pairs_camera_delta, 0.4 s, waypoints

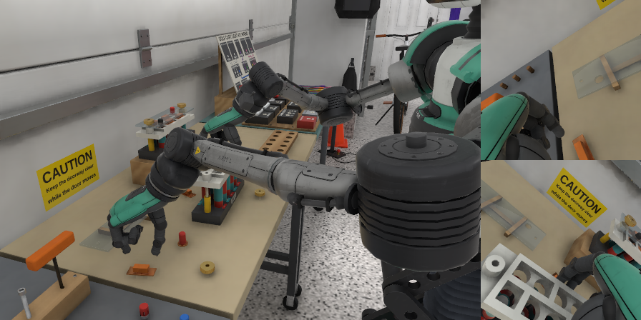R -50 3 872, 0 93 38, -97 -10 23, 63, tips 15 8 124, 24 86 126, 6 86 125, -10 43 56, -22 42 51. L -176 155 645, 0 92 39, 100 3 -8, 23, tips 15 -21 124, 15 -73 125, 6 -43 74, -10 -40 66, -22 -39 60. Base. Camera 1298, 0 -92 -38

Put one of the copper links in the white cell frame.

R: position x=-1 y=+26 z=+11 rotation rx=+0.5 ry=+0.3 rz=+0.2 grip=-14 thumb thumb_x=+1 thumb_y=+18 thumb_z=-1 index index_x=+0 index_y=-8 index_z=+0 middle middle_x=+0 middle_y=-9 middle_z=-1 ring ring_x=+0 ring_y=+0 ring_z=+0 little little_x=+0 little_y=+0 little_z=+0 | L: position x=-6 y=+31 z=+15 rotation rx=+0.0 ry=-0.4 rz=-0.2 grip=+1 thumb thumb_x=+0 thumb_y=+0 thumb_z=+0 index index_x=+0 index_y=+0 index_z=+0 middle middle_x=-1 middle_y=+0 middle_z=+0 ring ring_x=+0 ring_y=+0 ring_z=-1 little little_x=+0 little_y=-1 little_z=+0 | base forward=+0 left=+0 turn_left=+0.0
